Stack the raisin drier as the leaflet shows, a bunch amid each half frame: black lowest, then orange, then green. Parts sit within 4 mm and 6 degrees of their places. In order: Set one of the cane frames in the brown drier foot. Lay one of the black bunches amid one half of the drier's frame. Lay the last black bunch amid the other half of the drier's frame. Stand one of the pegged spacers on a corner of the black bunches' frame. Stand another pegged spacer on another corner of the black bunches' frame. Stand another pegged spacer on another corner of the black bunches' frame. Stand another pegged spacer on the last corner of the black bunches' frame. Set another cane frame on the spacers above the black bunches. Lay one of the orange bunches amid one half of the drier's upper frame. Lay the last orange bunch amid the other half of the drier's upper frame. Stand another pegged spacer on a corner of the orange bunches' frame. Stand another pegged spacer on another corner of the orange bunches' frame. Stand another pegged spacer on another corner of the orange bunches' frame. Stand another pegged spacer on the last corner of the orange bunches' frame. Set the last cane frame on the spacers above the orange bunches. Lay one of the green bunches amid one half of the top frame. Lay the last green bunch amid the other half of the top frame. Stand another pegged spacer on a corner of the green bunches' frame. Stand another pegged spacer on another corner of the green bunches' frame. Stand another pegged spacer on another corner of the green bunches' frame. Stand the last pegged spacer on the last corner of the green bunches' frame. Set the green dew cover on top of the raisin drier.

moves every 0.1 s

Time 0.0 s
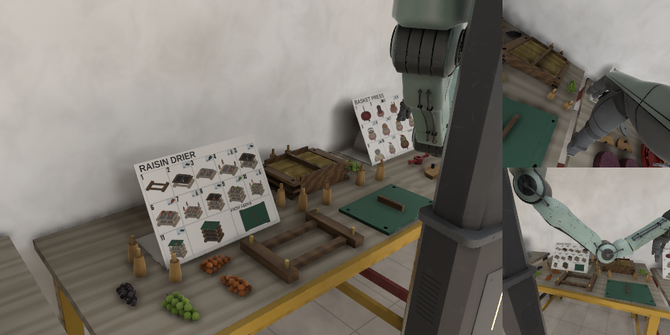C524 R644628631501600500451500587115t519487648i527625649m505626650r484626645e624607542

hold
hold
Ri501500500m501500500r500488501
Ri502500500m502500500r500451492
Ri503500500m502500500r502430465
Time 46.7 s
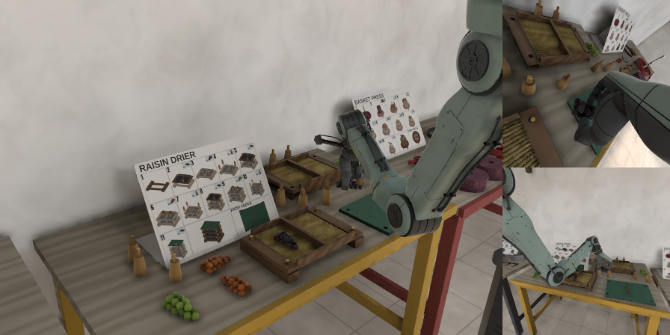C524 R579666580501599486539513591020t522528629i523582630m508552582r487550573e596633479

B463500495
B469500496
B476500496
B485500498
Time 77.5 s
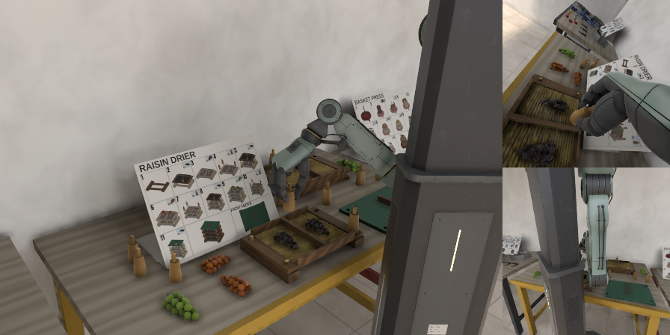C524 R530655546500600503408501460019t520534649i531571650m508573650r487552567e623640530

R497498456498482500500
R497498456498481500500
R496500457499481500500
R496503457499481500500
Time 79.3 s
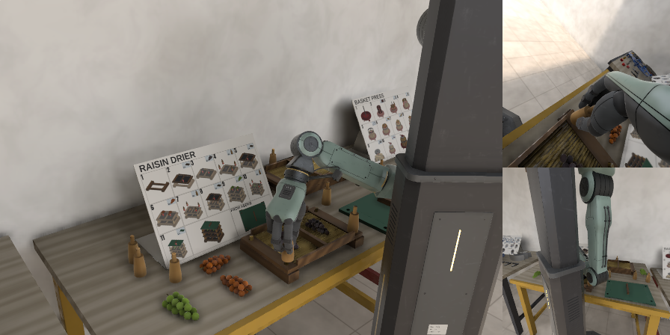C524 R527669505499600501448500414019t520534649i531571650m508573650r487552567e618640533

R498502500500499500500
R498503500
R499504500
R500505500
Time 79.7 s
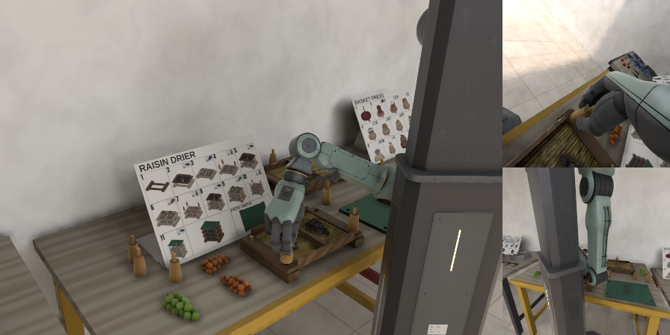C524 R527671505499600501449500414019t520534649i531571650m508573650r487552567e618640533

R500506499
R500506499
R500506500
R500505500
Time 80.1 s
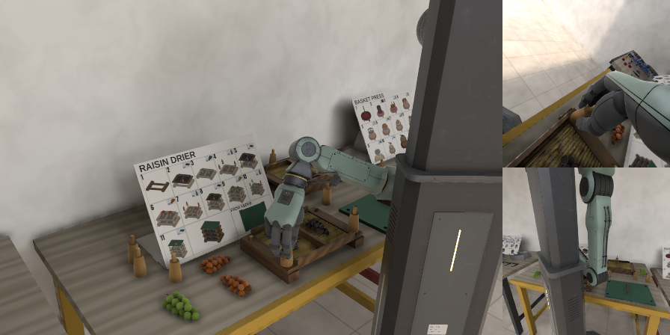C524 R527673505499600501449500414019t520534649i531571650m508573650r487552567e619640533

hold
R500500500t500513497i497491497m500497499
hold
R499500500
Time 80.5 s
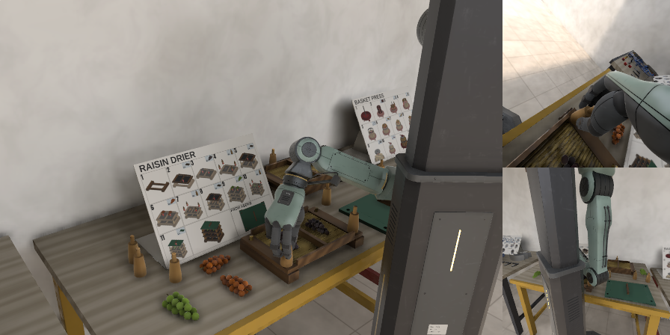C524 R527673505499600501449500414019t520534649i530571650m508573650r487552567e619640533

hold
hold
hold
Rt501507499i499495499m500498500
R500499500t500501500i500500501m500499500
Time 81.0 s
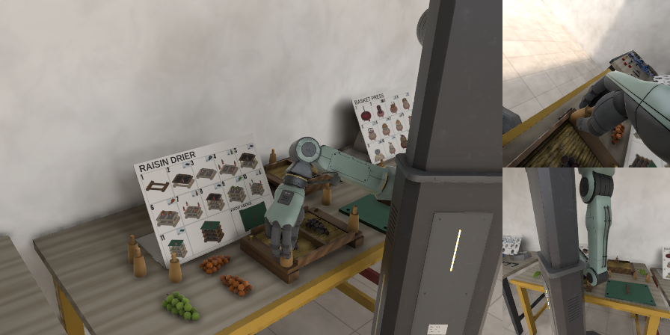C524 R527673505499600501449500414020t519533649i530571650m508573650r487552567e619640533

Rt500499500i500501500m500501500
hold
Rt500499499i500501499m500501499
R499500500i500501500m500502500
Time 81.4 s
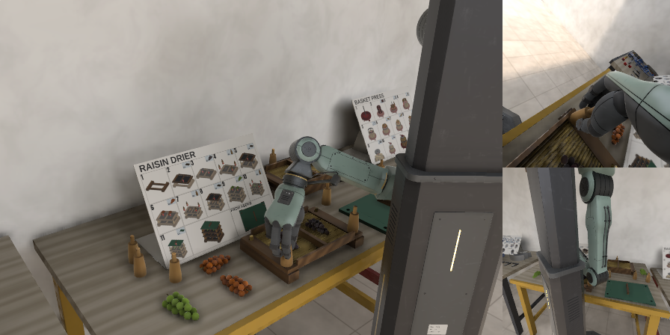C524 R527673505499600501449500414023t519531649i530573650m508575650r487552567e619640533

Rt500496500i500506500m500506500r500500501
R500498500t500493500i500511500m500510500r500498506
R501488500t500495500r500497508
R500477500500501500500t500498500m500504500r500497508
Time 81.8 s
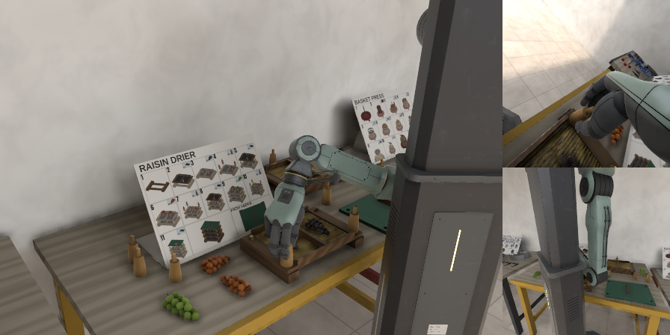C524 R527671505499600501449500414039t519525649i530583650m508584650r487550573e618640533

R495468506500503500500t500501500r500499506
R488464514500505500500t500502500r500500504
R478469525500510500500
R470476533500514499500
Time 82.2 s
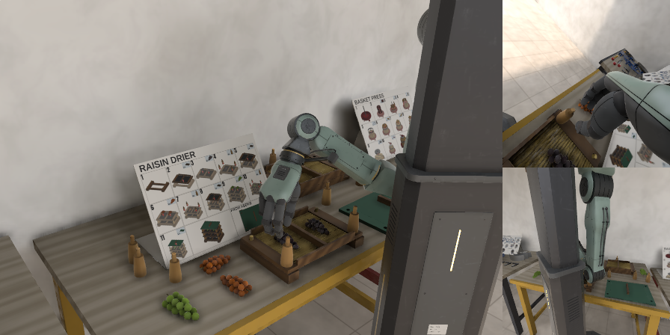C524 R521657511498600501441500419038t519527648i530584650m508585650r487549579e610640534

R465481537500516499500r500500501
R464482539501516500500
R467481540501514500500
R470479541501512500500
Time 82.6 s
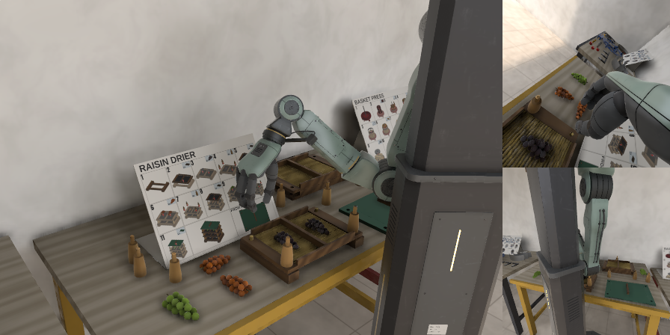C524 R506648527499600501424500435038t519527648i530584650m508585650r487549580e595638538

R473478543501510500500
R476478544500508500500
R479476545500506501500
R481474546501504501500
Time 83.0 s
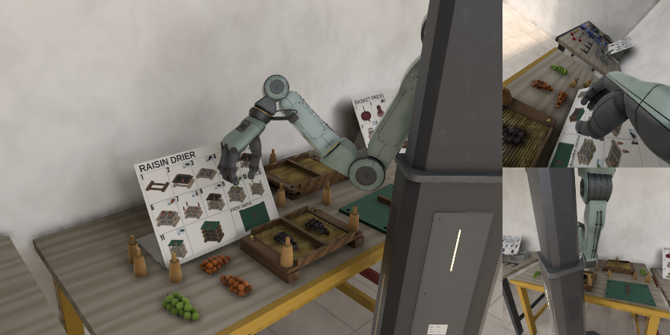C524 R495638547499600500417500445038t519527648i530584650m508585650r487549580e581633546

R483473547501503500500
R485473547
R487475547501501500500
R487477548501502500500
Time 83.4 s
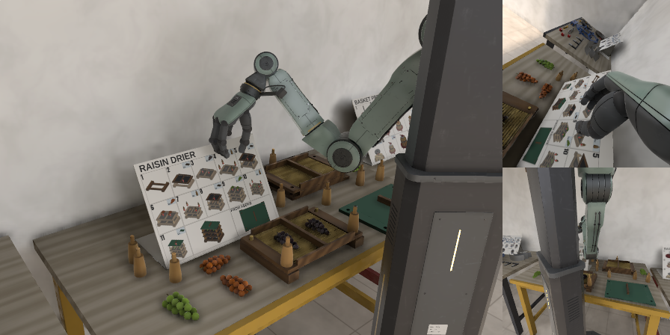C524 R489627567499600501415500447038t519527648i530584650m508585650r487549580e569625558

R486481549500503500500
R485486550500504500500
R485494551501506500500
R486503550501508501500
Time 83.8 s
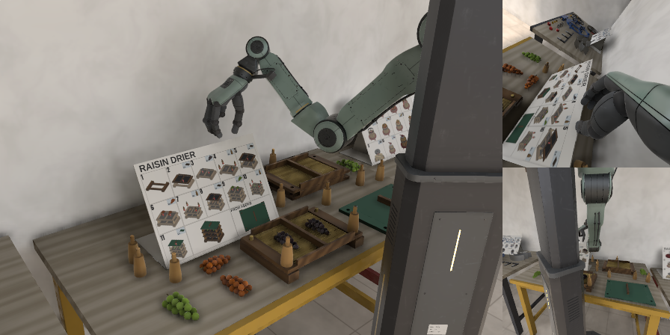C524 R482621590500600500412500452038t519527648i530584650m508585650r487549580e562615571

R488513548501510501500
R491522546501512501500
R492532541501514501500
R492541536501515500500
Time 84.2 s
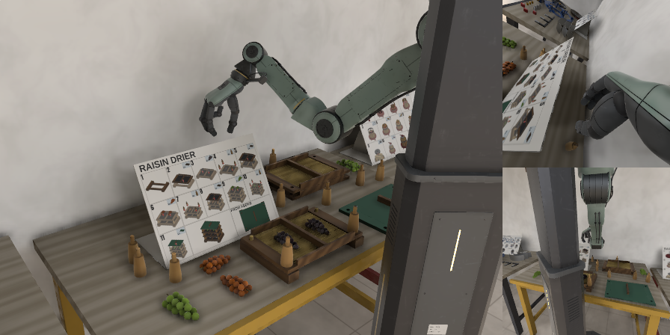C524 R478629610500600500405500468038t519527648i530584650m508585650r487549580e563613578

R494546533501516500500
R495547532502515501500
R496548531502515501500
R496548529501514501500
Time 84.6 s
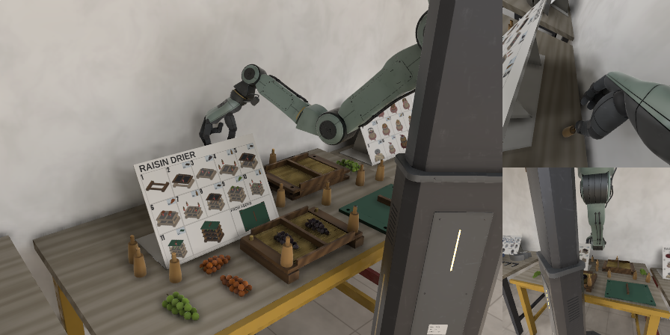C524 R475649624501600500400501491038t519527648i530584650m508585650r487549580e566614579

R496546522501510501500
R497541514502507501500
R499529506
R500518500
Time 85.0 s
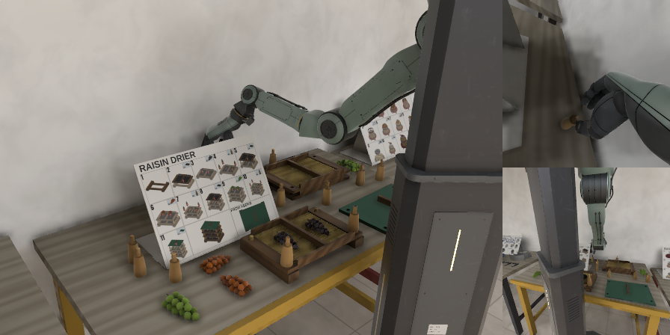C524 R474666631501600500400501501038t519527648i530584650m508585650r487549580e566614580

R501509499
hold
hold
hold
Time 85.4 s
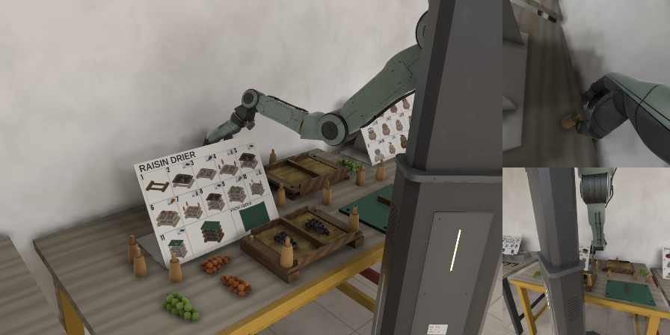C524 R474669631500600501400500502038t519527648i530584650m508585650r487549580e567615579

R499510499
R499521499
R499526500
R499525501
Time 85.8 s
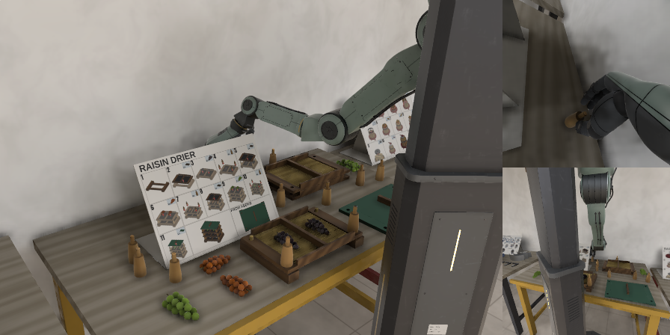C524 R473676631500600501400500501038t519527648i530584650m508585650r487549580e566614579

R500521500
R501515499
R500508499
R500504500
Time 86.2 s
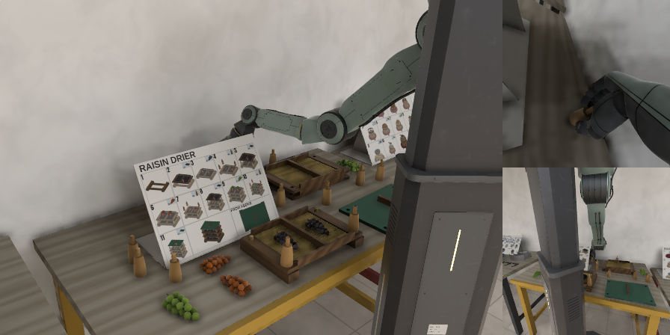C524 R474683631500600501400500501038t519527648i530584650m508585650r487549580e566614580

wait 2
R500500500
hold
Rt500501500i500498500m500498500
Rt500505500i500495500m500495500
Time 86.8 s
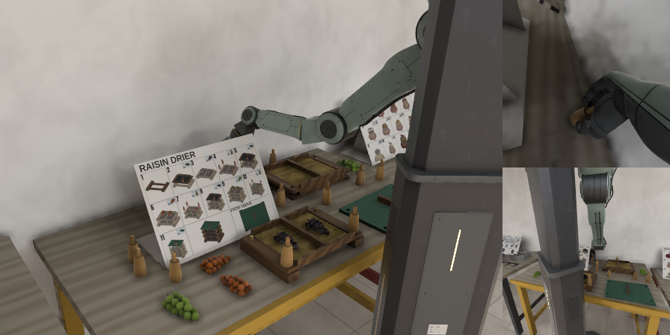C524 R473684631500600501400500502036t519528648i530583650m508584650r487549580e566614580

Rm500495500
Rt500504500i500495500m500495500
Rt500504500i500495500m500495500
Rt500504500i500495500m500495500
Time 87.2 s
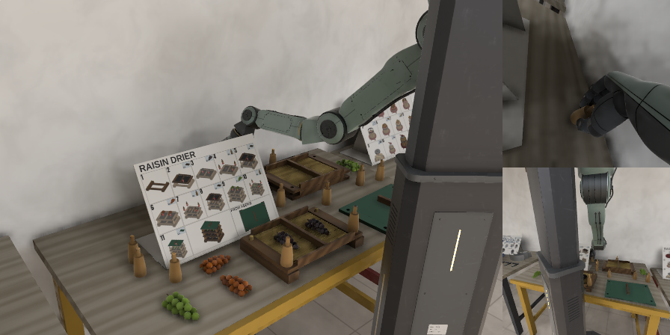C524 R473684631500600501400500502024t519533649i530577650m508577650r487549580e566614580

Rt500504500i500495500m500495500
Rt500501500i500499500m500499500
Rt501505499i500498499m500498499r500500499
Rt501510497i500496498m500496497r500500496
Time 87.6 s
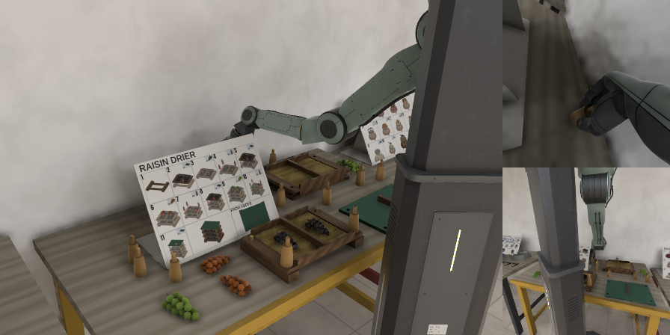C524 R473684631500600501400500502022t519534649i531575650m508575650r487549579e566614580

Rt501513496i499494498m499494497
Rt501512497r500500496
Rt501512497i499493498r500500497
Rm500494498r500500497
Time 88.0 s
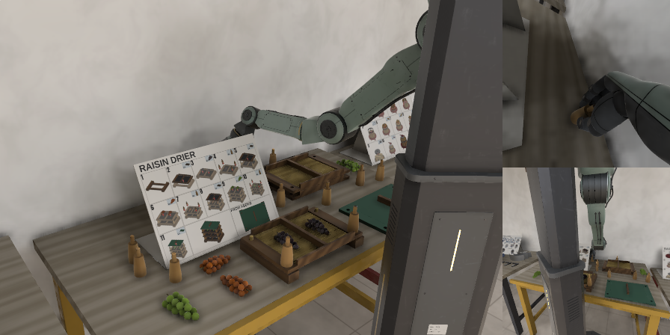C524 R473684631500600501400500502020t519536648i531575650m508574649r487549574e566614580

Rr500500497
R500498500r500501497
R500488500
R500477499500501500500r500501497
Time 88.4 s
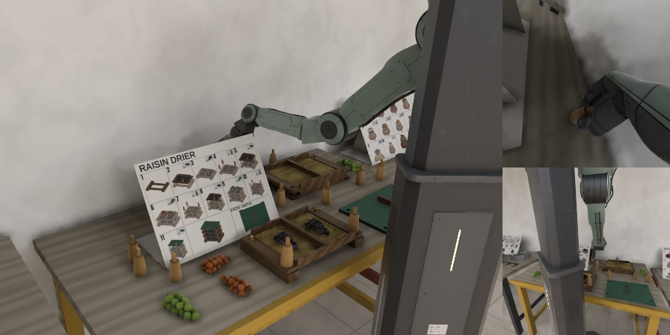C524 R473680631500600502400500502020t519535648i531575650m508574649r487550571e566614579

R502463499
R507455499500501500500
R515458497500504500500r500502498
R523466494499506499500
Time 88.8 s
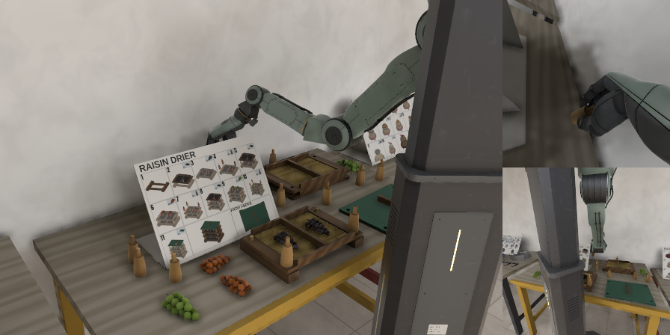C524 R478663630499600502400499506020t519535648i531575650m508574649r487551568e570618577

R529472492499507499500
R534475491499508499500
R538478489499510499500
R541478487499511499500
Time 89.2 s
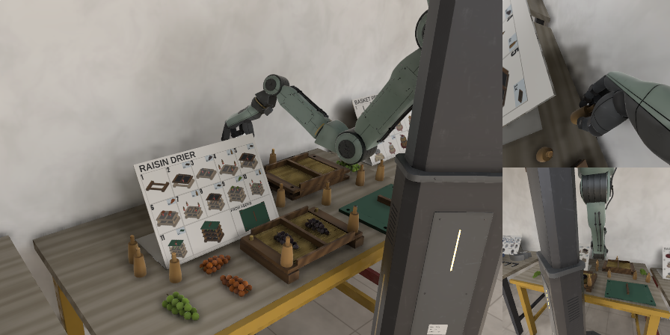C524 R493651625499600502402499520020t519535648i531575650m508574649r487552567e579626570

R544478485499511499500
R546480482499511499500
R546483477499512499500
R543486469499512498500
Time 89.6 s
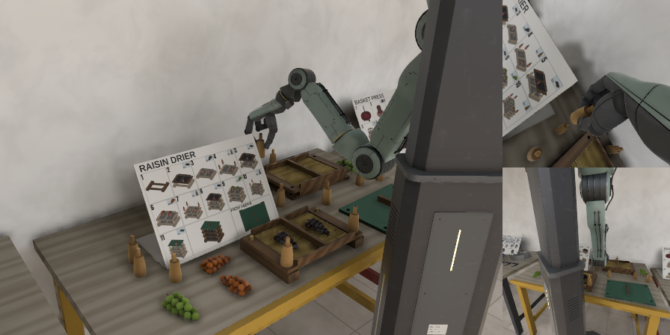C524 R512643616499600502407499537020t519535648i531575650m508574649r487552567e591633560

R538490462499511498500
R531495457499509499500
R525499453499508499500
R519503451499506498500
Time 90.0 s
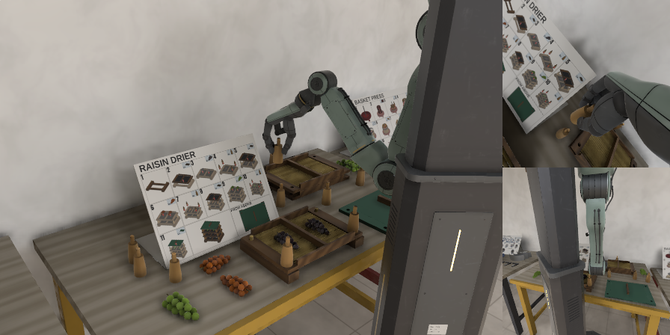C524 R525641597500600501413499550020t519536648i531575650m508574649r487552567e603639546

R511506450499503498500
R503509449499500499500
R496511449500496500500t502512497i498492498m500496499
R489512449500492500500
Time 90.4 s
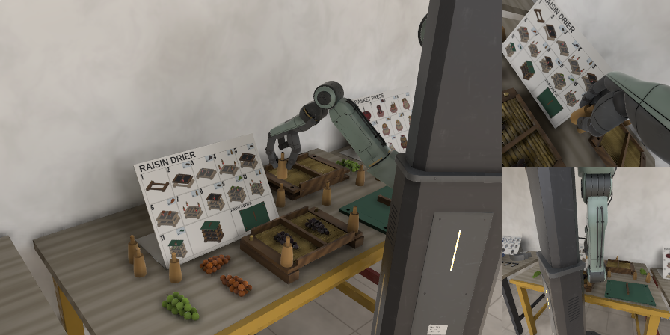C524 R525645574501600502412499548020t519536648i531575650m508574650r487552567e614640535

R483512451499490500500
R478513453499487500500
R475514455499485500500
R473515457499484500500
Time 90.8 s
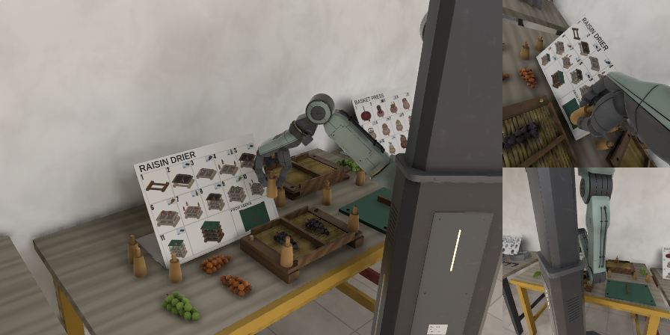C524 R516650554501600502404500530020t519535648i531575650m508574650r487552567e616640533

R472516458499483500500
R471517458498483500500
R473519461498485501500
R480523471499489501500
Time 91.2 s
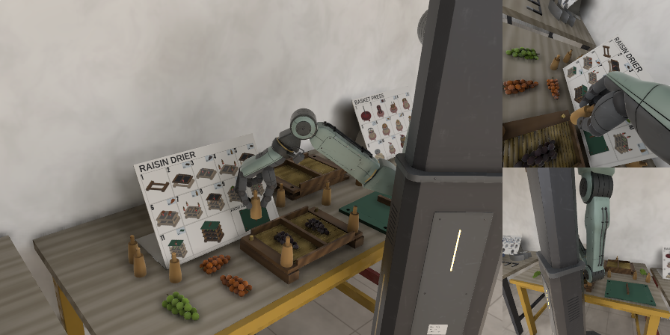C524 R504658537501600502400501507020t519535648i531575650m508574650r487552567e611640534

R487525481499493501500
R494523491499496501500
R499519498
R501512501
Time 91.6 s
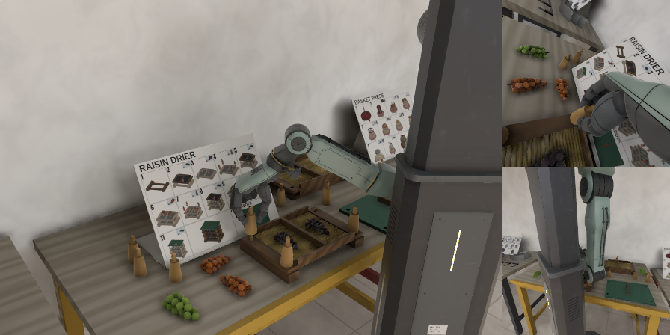C524 R502667533501600502400501502020t519535648i531575650m508574650r487552567e612640534

R500506501
R500503500
R500501500
hold
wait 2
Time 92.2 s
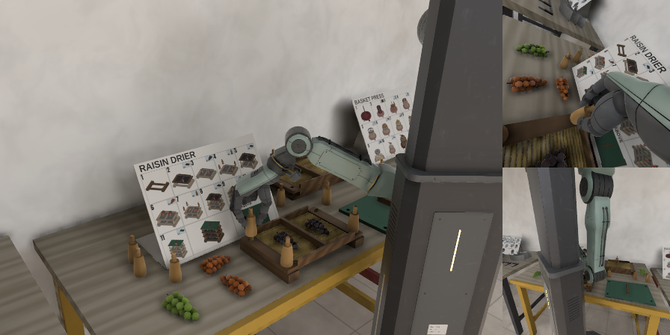C524 R502669533500600501400500502020t519535648i531575650m508574650r487552567e613640534

R501502500
R501504500
R501505500
R500505500
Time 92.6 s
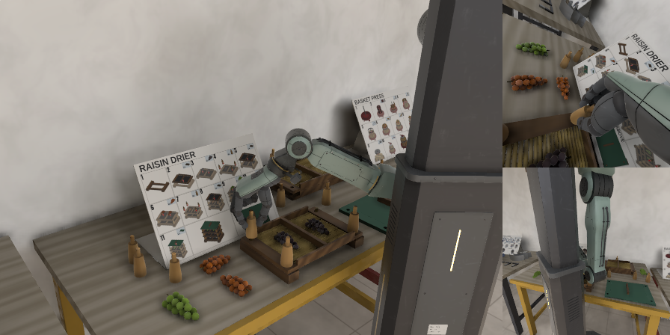C524 R503670533500600501400500502020t519535648i531575650m508574650r487552567e614640534

R500506500
R500506500
R501506500
R500505500
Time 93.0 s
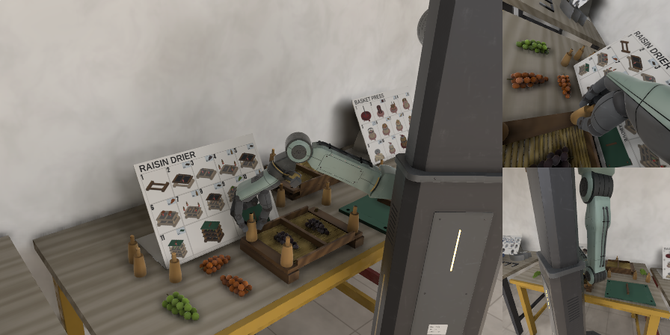C524 R503673533500600501400500502020t519535648i531575650m508574650r487552567e615640534

R500504500
hold
hold
hold
Rt501507499i499496499m500498500
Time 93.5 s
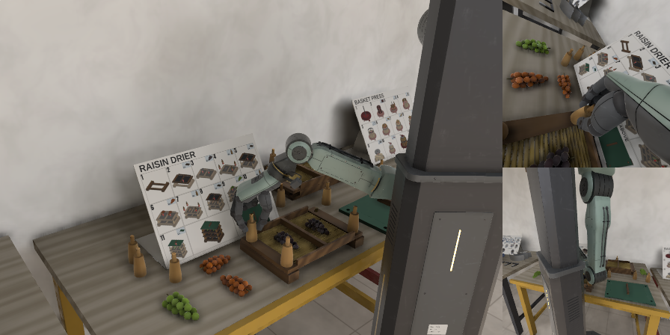C524 R503673533500600501400500502019t519535648i531574650m508574650r487552567e615640534

Rt500501500i500499500m500499500
R499501500t500499500i500501500m500501500
hold
Ri500501500m500502500
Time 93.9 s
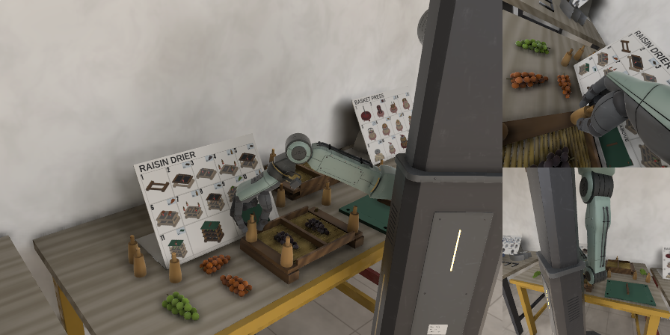C524 R502673533500600501400500502023t519533649i531575650m508575650r487552567e615640534

Rt500500499i500502500
R501500500t500496500i500505500m500505500
R501498500t501492500i500509500m500509500r500498505
R501488500t501494500i500507500r500496508
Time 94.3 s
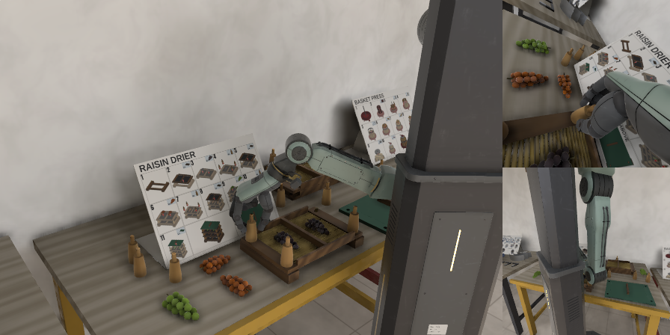C524 R503673533500600501400500502032t519529648i531581650m508580650r487551568e615640534

R501476500t500498500r500497508
R503465505500502500500r500499507
R507461514499505499500
R515468529498511499500r500500503
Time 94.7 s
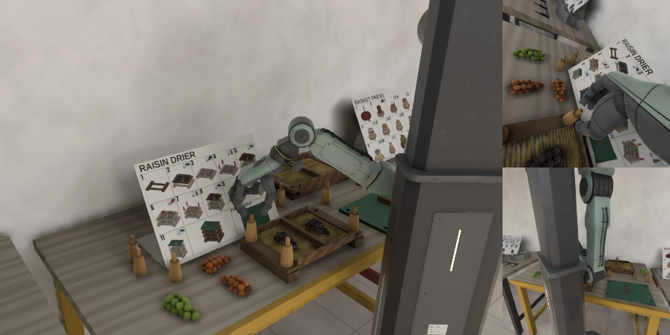C524 R504660536500600501400500505038t519527648i531585650m508585650r487548578e612640534

R522479542498515500500
R526489548498517500500
R528494549498518500500
R527496550498519500500
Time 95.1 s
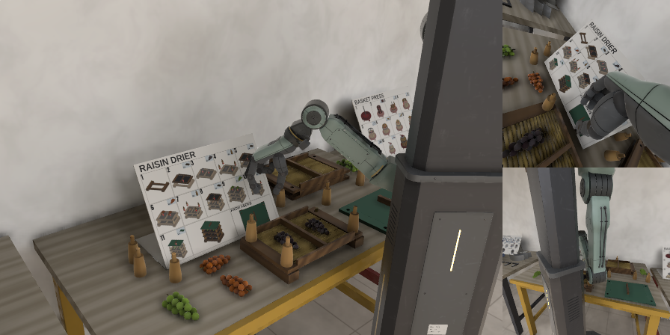C524 R515653555499600497404500529038t519527648i531585650m508585650r487548579e617640533

R526497551499519500500
R523497552499519500500
R520497552499519500500
R519498553499520500500
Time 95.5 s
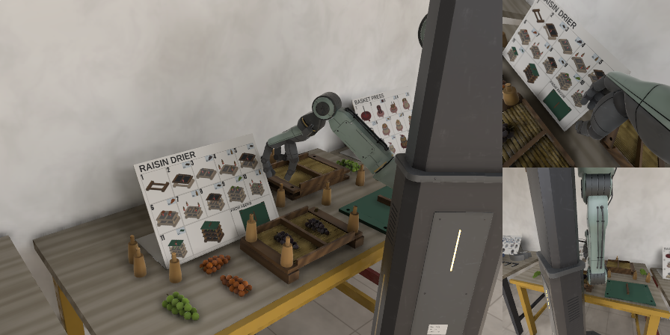C524 R524651577496600494416500555038t519527648i531585650m508585650r487548579e618640533

R518499555499520500500
R517500555499519501500
R516501555499519501500
R513502555500520501500
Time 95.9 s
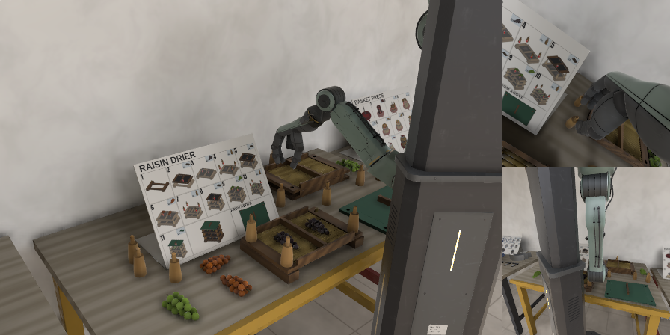C524 R531651601492599492435501576038t519527648i531585650m508585650r487548579e613640537

R510503555500520501500
R507504554500520502500
R505504554500520502500
R503506556500520502500
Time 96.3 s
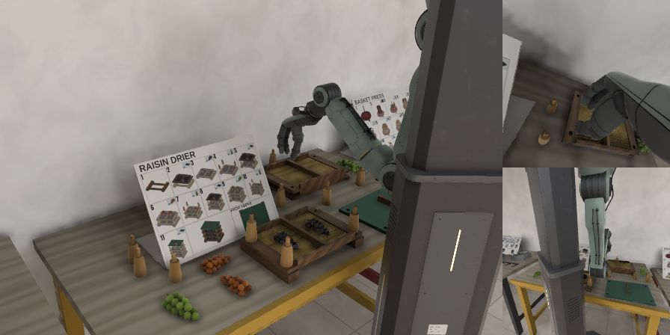C524 R534652625487599493461501592038t519527648i531585650m508585650r487548579e607639546

R500507557500519502500
R496508557501519502500
R493509556501519502500
R490510554501519502500
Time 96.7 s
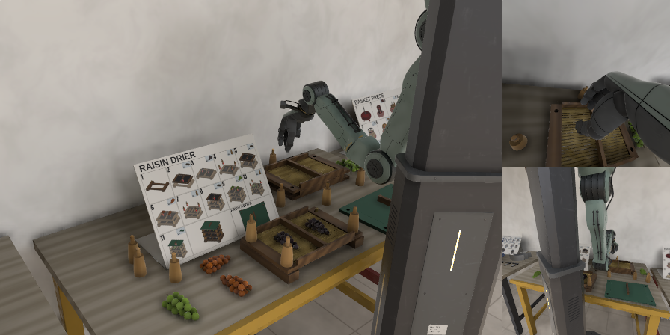C524 R532655650483598496488502599038t519527648i531585650m508585650r487548579e598635559

R488511554501518502500
R487512553502518502500
R487513550502518502500
R489515546502516502500
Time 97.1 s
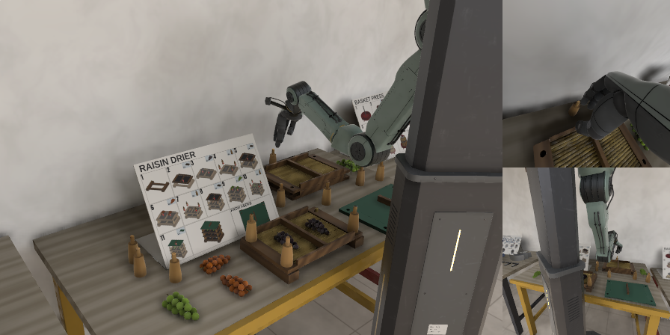C524 R526661673479598501514502599038t519527648i531585650m508585650r487548579e588628574

R492517540502514502500
R495516525502509501500
R498513510
R500507501501501500500
